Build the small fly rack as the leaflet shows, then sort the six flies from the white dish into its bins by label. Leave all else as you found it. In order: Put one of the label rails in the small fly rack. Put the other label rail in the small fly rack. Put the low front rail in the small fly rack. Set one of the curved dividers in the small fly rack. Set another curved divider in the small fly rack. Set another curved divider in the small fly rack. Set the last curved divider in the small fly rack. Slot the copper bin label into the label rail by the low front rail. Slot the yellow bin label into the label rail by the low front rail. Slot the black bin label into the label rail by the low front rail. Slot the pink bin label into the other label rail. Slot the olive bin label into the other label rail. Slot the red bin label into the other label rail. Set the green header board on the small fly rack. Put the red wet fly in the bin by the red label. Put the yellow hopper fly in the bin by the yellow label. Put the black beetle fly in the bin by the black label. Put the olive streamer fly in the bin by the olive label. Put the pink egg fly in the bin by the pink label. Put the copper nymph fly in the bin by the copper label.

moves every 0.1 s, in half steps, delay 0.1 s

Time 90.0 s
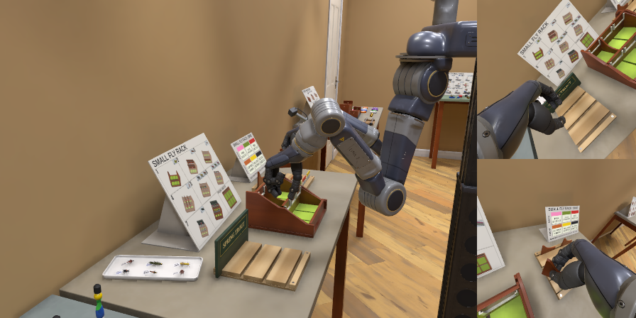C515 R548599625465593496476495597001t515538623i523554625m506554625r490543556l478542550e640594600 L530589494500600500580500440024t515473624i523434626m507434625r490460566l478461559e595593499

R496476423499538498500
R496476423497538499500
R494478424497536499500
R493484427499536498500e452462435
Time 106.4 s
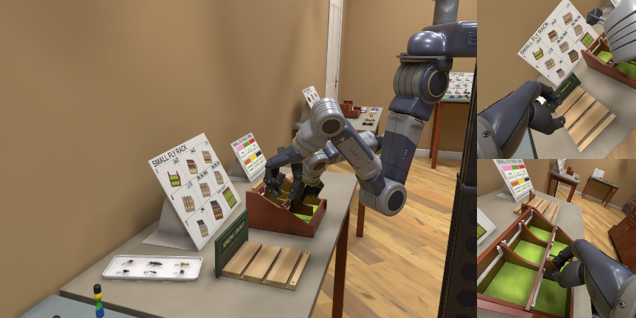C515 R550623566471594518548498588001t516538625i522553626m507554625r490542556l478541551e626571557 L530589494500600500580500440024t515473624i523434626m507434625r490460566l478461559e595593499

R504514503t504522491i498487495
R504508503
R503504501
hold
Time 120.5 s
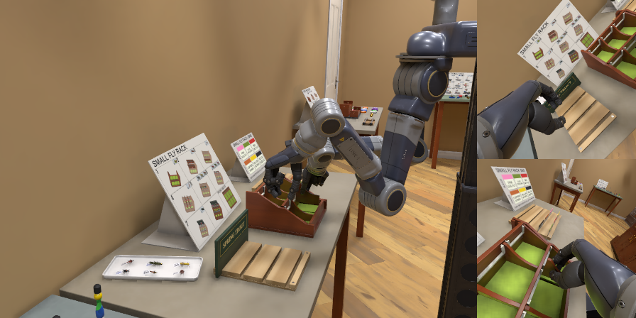C515 R558620583473594519541493591001t515538624i524554625m506554625r490542556l478542551e637581564 L529590494500600500580500440024t515473624i523434626m507434625r490460566l478461559e595593499

R498506505
R501514502
R503522501
R503522501
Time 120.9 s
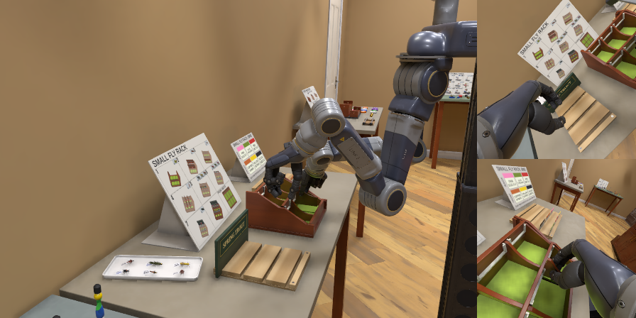C515 R557622583473594519541493591001t515538624i524554625m506554625r490542556l478542551e636581564 L530589494500600500580500440024t515473624i523434626m507434625r490460566l478461559e595593499

R503518501
R503514501
R503512501
R503506501
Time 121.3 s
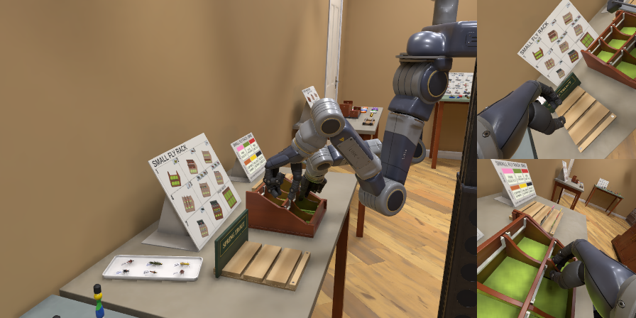C515 R557626583473594519541493591001t515538624i524554625m506554625r490542556l478542551e636582565 L530589494500600500580500440024t515473624i523434626m507434625r490460566l478461559e595593499

hold
hold
R503500501
R503502501499502498500
R503506501
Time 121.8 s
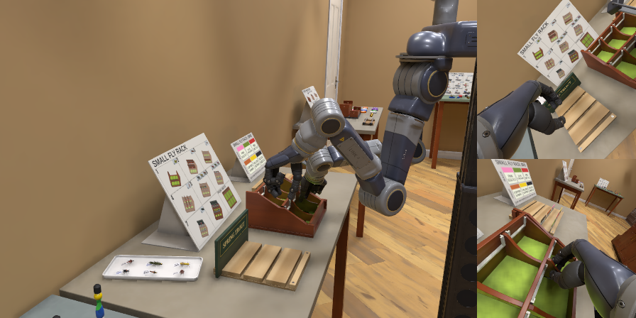C515 R557627583473594519541493591001t515538624i524554625m506554625r490542556l478542551e636582565 L530589494500600500580500440024t515473624i523434626m507434625r490460566l478461559e595593499

R503508501
R504510503
R504510503
R501510502
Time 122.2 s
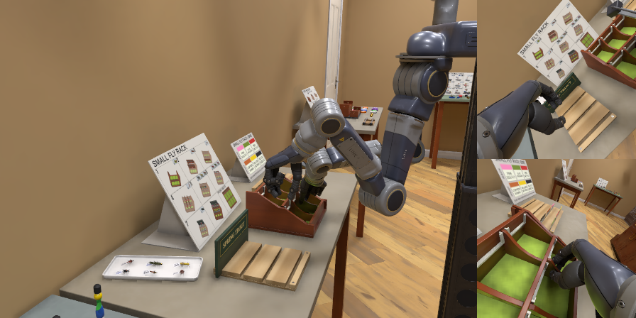C515 R557629583474595519542493591001t515538624i524554625m506554625r490542556l478542551e635582565 L530589494500600500580500440024t515473624i523434626m507434625r490460566l478461559e595593499

R501510502
R503510501
R503498501
hold
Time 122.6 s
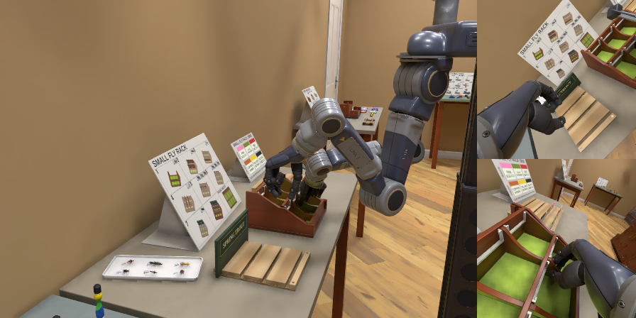C515 R557630583474594519542493590001t515538624i524554625m506554625r490542556l478542551e635582565 L530589494500600500580500440024t515473624i523434626m507434625r490460566l478461559e595593499

hold
hold
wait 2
R503498501t501510496i498495498m500495497
Rt500501500i500499500m500499500
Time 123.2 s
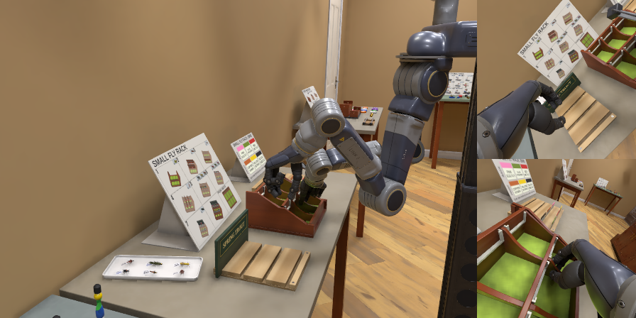C515 R557630583474595519542493591001t515538624i524554625m506554625r490542556l478542551e635582565 L530589494500600500580500440024t515473624i523434626m507434625r490460566l478461559e595593499

Rt500499500i500501500m500501500
R503498501t500498500i500503500m500503500
Rt500497500i500504500m500504500
Rt500493500i500509500m500508500r500499502l500499501
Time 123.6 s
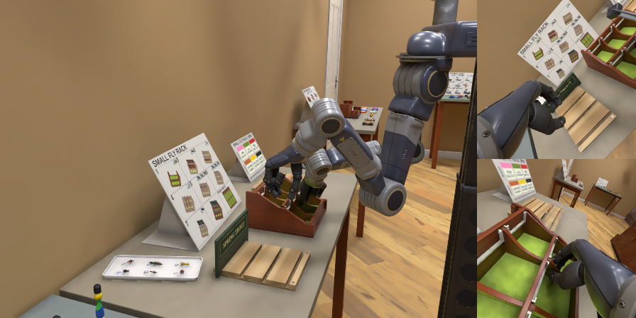C515 R557630583474595519542493591005t515536624i524556625m506556625r490542556l478542551e635582565 L530589494500600500580500440024t515473624i523434626m507434625r490460566l478461559e595593499

Rt500493500i500508500m500508500r500499504l500499503
R503498501i500506500l501498506
Rr500499506
R503492501l500500502
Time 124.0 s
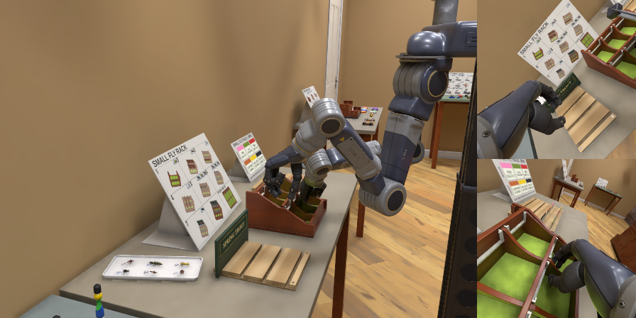C515 R557630583474595519542493591021t515529624i524564625m506565625r490541560l478540555e635582565 L530589494500600500580500440024t515473624i523434626m507434625r490460566l478461559e595593499

R504480503i499501500r500500503l500500502
R504464503t500502500i499499500m500499500r500500503l500500503
R504444503t501509499i499496499m500496499r500500501l501500502
R504426500t500501500i500499500m500499500r500499502l501500502
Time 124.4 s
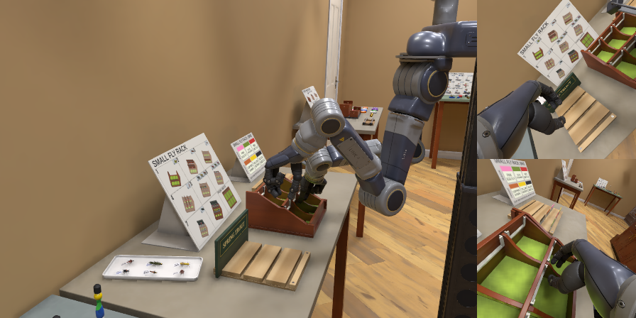C515 R557626583474595519542493591021t515529624i524565625m506565625r490541564l478539558e636582565 L530589494500600500580500440024t515473624i523434626m507434625r490460566l478461559e595593499

R504414498t501506498i500496499m500496498r500499500l501500500e495480473
R504422498t500498501i500500501m500500501r500500501l500500501e496470462
R503446501t500503500i500499500m500498500e498470465
R503470501t501509498i499496499m499496499r500501498l500500498e499480476
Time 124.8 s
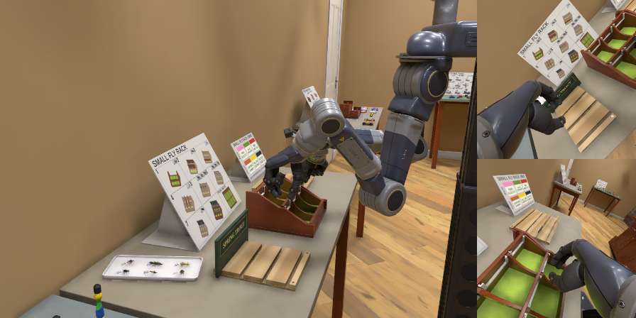C515 R557609583474595519542494591012t516534623i523561625m506561624r490540565l479539559e635578560 L530589494500600500580500440024t515473624i523434626m507434625r490460566l478461559e595593499

Rt500498501i501500500m500501500r500500501l500499500e498490488
R501496502i500501501m500502501r500500501
Rl500500501
Ri500501500
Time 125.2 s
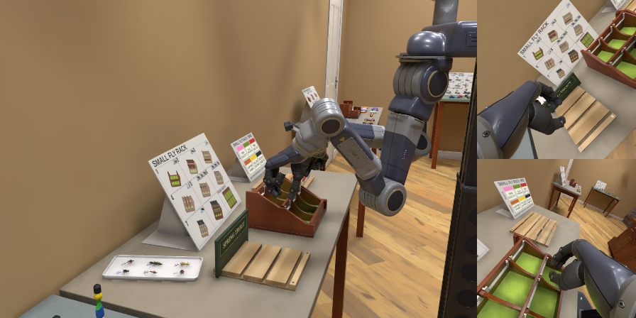C515 R557605583474595519542493591012t516534624i524561625m506561625r490540566l479539559e635575557 L530589494500600500580500440024t515473624i523434626m507434625r490460566l478461559e595593499

hold
R502500504
R497498508
R489496513498498501500
R482496518498496501500e482506514
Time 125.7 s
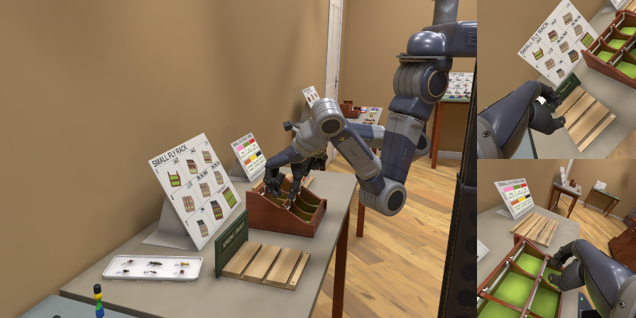C515 R557605584474595519542493591015t515532625i524562625m506562626r490540566l478539559e635575557 L530589494500600500580500440024t515473624i523434626m507434625r490460566l478461559e595593499

R479494525496494502500e480510522
R476494528496492500500e480508522
R472492533496490500500e475506522
R468490537496490502500e474508527
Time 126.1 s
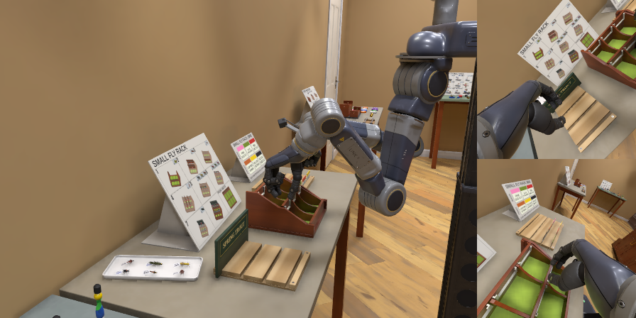C515 R551603588473595516538496592015t515531625i524562625m506562626r490540566l478539559e631576560 L530589494500600500580500440024t515473624i523434626m507434625r490460566l478461559e595593499

R464488544496488502500e472508533
R463488551496486502500e472508537
R462488556497484504500e472510542
R463488560499482503500e472512546
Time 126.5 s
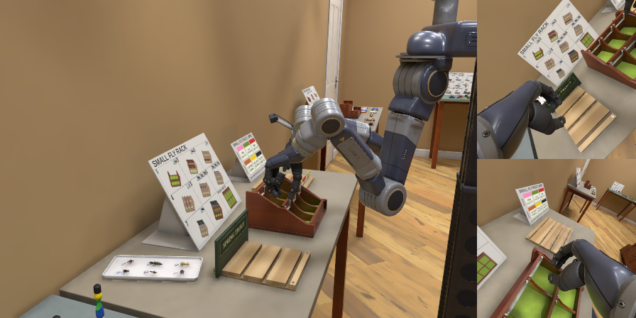C515 R542601599471595510528499596016t515531625i524562625m506562626r490540566l478539559e623579570 L530589494500600500580500440024t515473624i523434626m507434625r490460566l478461559e595593499

R465486563500482500500e472512551
R466486565500480500500e474512554
R469488570503476501500e481512559
R474488572504474500500e485514562
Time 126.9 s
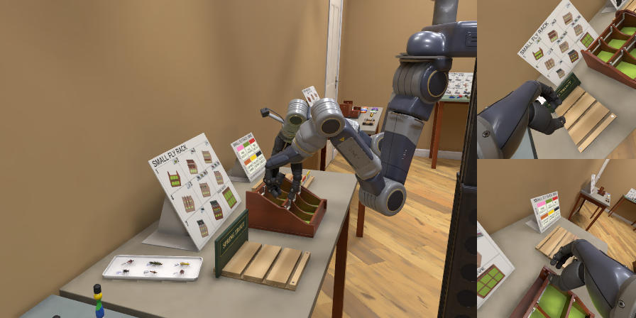C515 R533599613470595505513499599016t515531625i524562625m506562626r490540566l478539559e618581582 L530589494500600500580500440024t515473624i523434626m507434625r490460566l478461559e595593499

R479490572505474497500e489512565
R484494574507474496500e492512567
R489498574507472496500e499512568
R495502573508470494500e507512569
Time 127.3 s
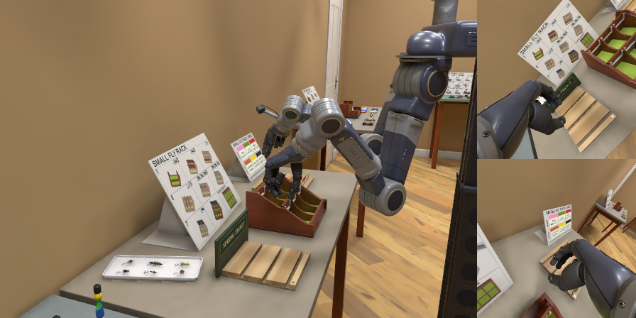C515 R529597627472596504495494600016t515531625i524562625m506562626r490540566l478539559e616583593 L530589494500600500580500440024t515473624i523434626m507434625r490460566l478461559e595593499

R500504570509470491500e510510567
R507510566509470491500e518512565
R514514561509468491500e525512561
R518518556508468489500e531510559
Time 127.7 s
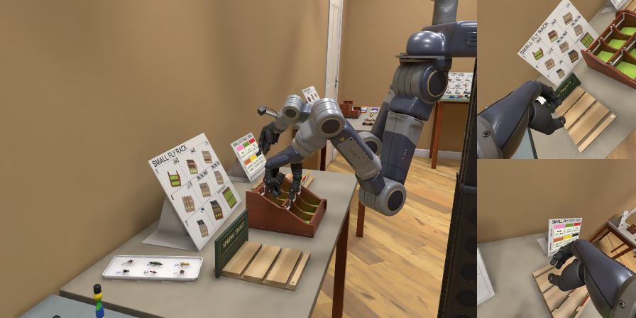C515 R528599642477597504472489595016t515531625i524562625m506562626r490540566l478539559e619586608 L530590494500600500580500440024t515473624i523434626m507434625r490460566l478461559e595593499

R523522553508470489500e533508555
R527526551506472490500e538508550
R531526547506472490500e539508545
R535528541506472490500e541508540
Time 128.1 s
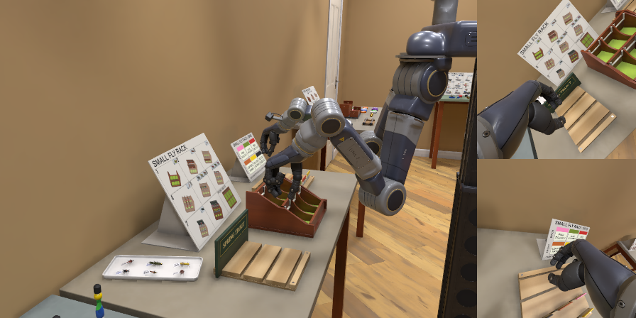C515 R533604654485599505449488585016t515531625i524562625m506562626r490540566l478539559e626588620 L530589494500600500580500440024t515473624i523434626m507434625r490460566l478461559e595593499

R536530535504474491500e543506534
R538530530502474490500e543504530
R537530523503474492500e542504523
R537530519503476494500e543506518
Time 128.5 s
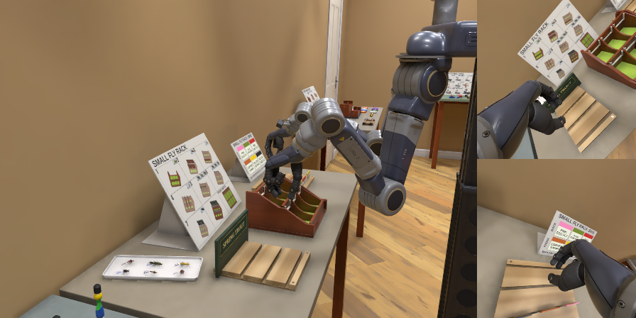C515 R542611663492600506430490571016t515531625i524562625m506562626r490540566l478539559e638590628 L530589494500600500580500440024t515473624i523434626m507434625r490460566l478461559e595593499

R539530514501478493500e541504514
R537528510499480494500e540502511
R534526505498480496500e538504507
R532524501499482498500e536504504
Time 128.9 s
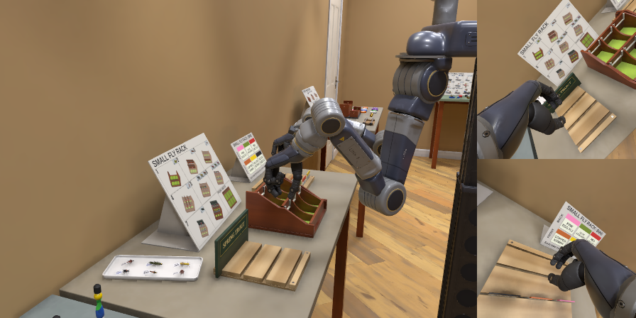C515 R549617666496600506420493559016t515531625i524562625m506562626r490540566l478539559e645591630 L530589494500600500580500440024t515473624i523434626m507434625r490460566l478461559e595593499

R530522500499484498500e532502501
R526520498497486499500e530502500
R522516495498486501500e527502500
R522514495498488501500e524502499
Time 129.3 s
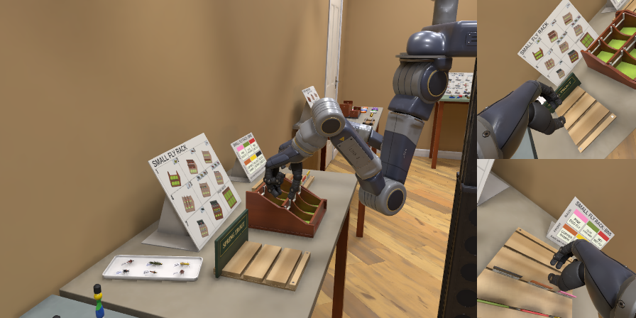C515 R555623666496600505413494548016t515531625i524562625m506562626r490540566l478539559e653592630 L530589494500600500580500440024t515473624i523434626m507434625r490460566l478461559e595593499

R520512494498490501500e519502497
R515510494498492501500e516500496
R512506494499492503500e512500498
R511504494499494503500e511500499
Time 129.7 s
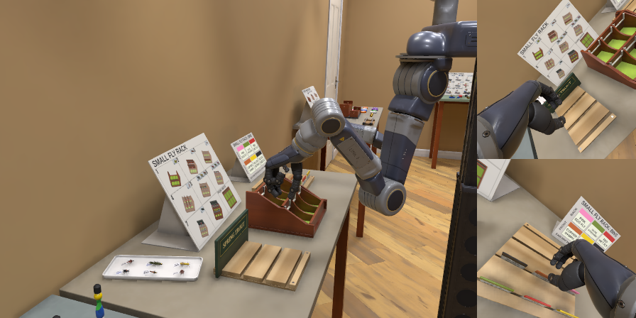C515 R559626664495600504409494540016t515531625i524562625m506562626r490540566l478539559e659592629 L530589494500600500580500440024t515473624i523434626m507434625r490460566l478461559e595593499

R510504497498496501500e507500501
R506502499e504500500
R504502498500498500500e503500501
hold
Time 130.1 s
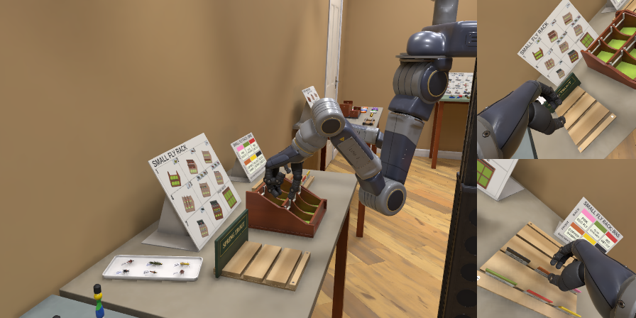C515 R560627664494600503408493538016t515531625i524562625m506562626r490540566l478539559e660592629 L530589494500600500580500440024t515473624i523434626m507434625r490460566l478461559e595593499

hold
R502508499
R502518499
R502520499501500502500
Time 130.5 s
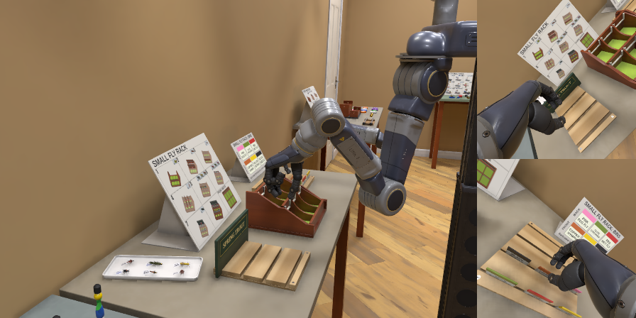C515 R560628664494600503408493537016t515531625i524562625m506562626r490540566l478539559e660593628 L530589494500600500580500440024t515473624i523434626m507434625r490460566l478461559e595593499

R502518499t500506500i500496500m500495500
R504512500t500507500i500495500
R503506501i500495500m500494500
R502502499t500506500i500495500m500494500
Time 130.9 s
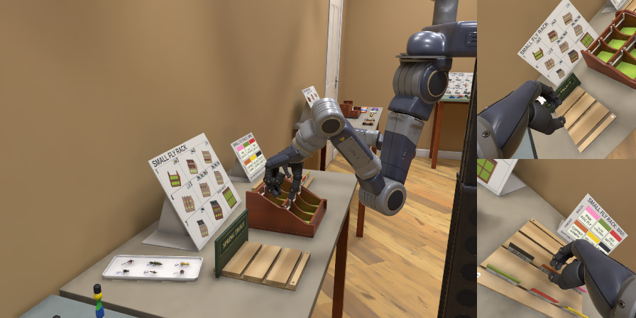C515 R560632664493600503408493537008t515536625i524559625m506559626r490540566l478539559e660593626 L530589494500600500580500440024t515473624i523434626m507434625r490460566l478461559e595593499

Rt500506500i500495500m500494500
Ri500495500m500495500
Rt500505498i500499499m500498498
Rt501512495i499496498m499495496r500500498l501500499
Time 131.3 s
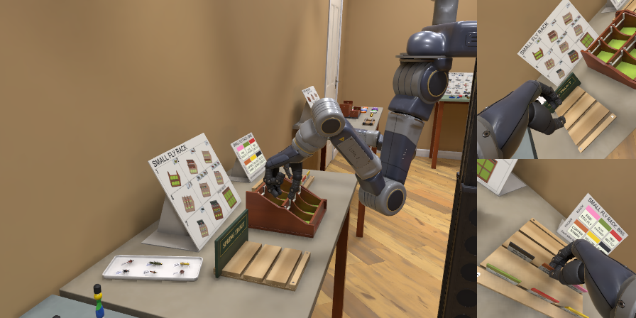C515 R560632664493600503408492537000t515539626i524554626m506554627r490540566l478539559e660593626 L530589494500600500580500440024t515473624i523434626m507434625r490460566l478461559e595593499

Rt502518492i498494497m499492495r500500497l501500497
Rt502519493i498492497
Rt502517493r500500497l501500497
R502498499m499491496r500500497
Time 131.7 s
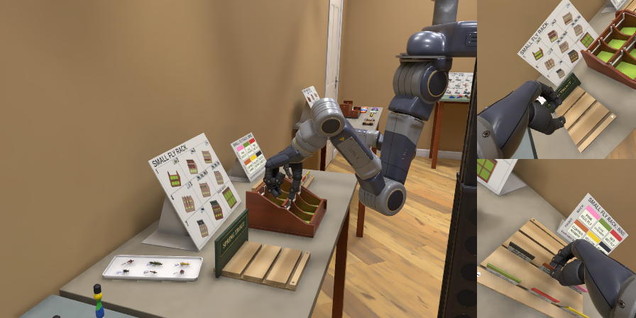C515 R560632664493600503408493537000t515542624i524554625m506554625r490540563l479539557e660593626 L530589494500600500580500440024t515473624i523434626m507434625r490460566l478461559e595593499

Rr500500497l500500498
Rr500500497l500500498
hold
Rr500501497l500501498
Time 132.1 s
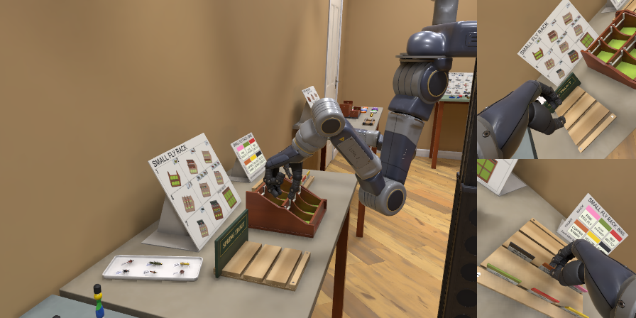C515 R560632664493600503408492537000t515541624i524554625m505554626r491540560l479539554e660593626 L530589494500600500580500440024t515473624i523434626m507434625r490460566l478461559e595593499

hold
R502492499
R502482499r499501498l500501499
R502464499
R502446499
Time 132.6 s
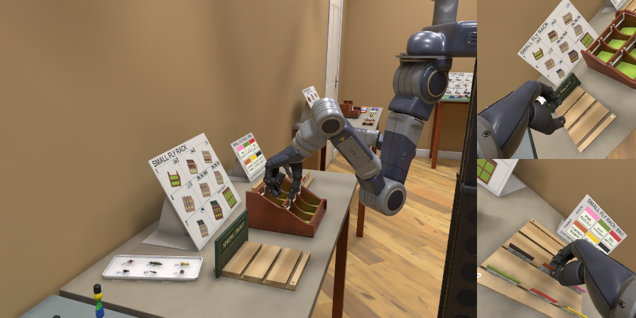C515 R560630663493600503408492537000t515542624i524554625m505554625r490541557l479540552e660593626 L530589494500600500580500440024t515473624i523434626m507434625r490460566l478461559e595593499

R502428499500498500500
R503410496r500502499l500501499e491482548
R500408478e487482545
R493422447499500503500e482490525
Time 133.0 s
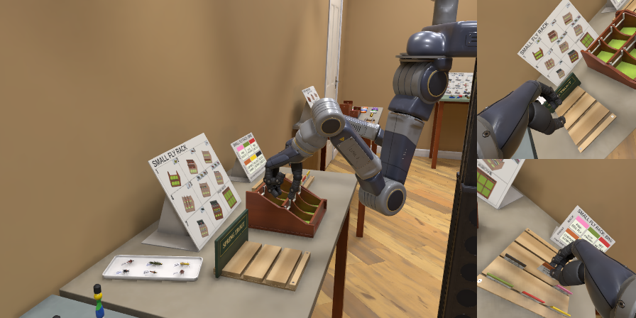C515 R560612663493600503407492537000t515542624i524554625m505554625r490543556l478542551e658590635 L530589494500600500580500440024t515473624i523434626m507434625r490460566l478461559e595593499

R490444424
R489464409501500502500
R487480401501500502500
R487490396502500504500
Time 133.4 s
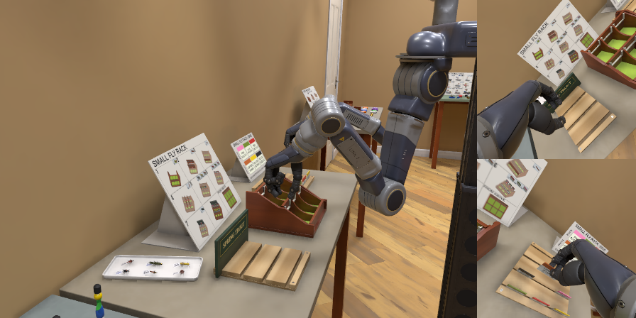C515 R557601645491600504408490537000t515542624i524554625m505554625r490543556l478542551e654591633 L530589494500600500580500440024t515473624i523434626m507434625r490460566l478461559e595593499

R487494398502500504500e479504486
R488496400e476500492
R488500403501500502500e469498493
R488500403500500504500e464498496
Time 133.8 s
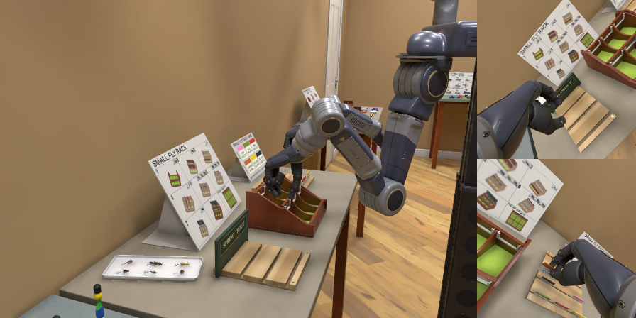C515 R554600625489599505408488537000t515542624i524554625m505554625r490543556l478542551e650591631 L530589494500600500580500440024t515473624i523434626m507434625r490460566l478461559e595593499

R488500403500500504500e456494498
R489500402502498504500e447490498
R490500399e438488494
R490500399500500504500e432486486
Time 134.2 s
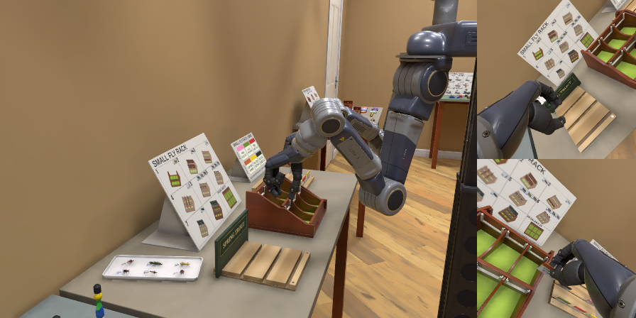C515 R551600601486599506408485536000t515542624i524554625m505554625r490543556l478542551e637589629 L530589494500600500580500440024t515473624i523434626m507434625r490460566l478461559e595593499

R487500401e428482479
R485500402499500503500e426476471
R485500402502500504500t501517493i498491496e429476463
R490502404e436476455
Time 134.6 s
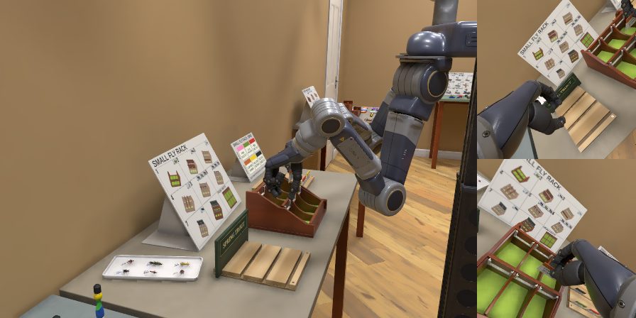C515 R547601579484599506409483537000t515542624i524554625m505554625r490543556l478542551e621585623 L530589494500600500580500440024t515473624i523434626m507434625r490460566l478461559e595593499

R492508412499498503500e449480454
R491520426499498503500
R495528451
R499528480499500503500
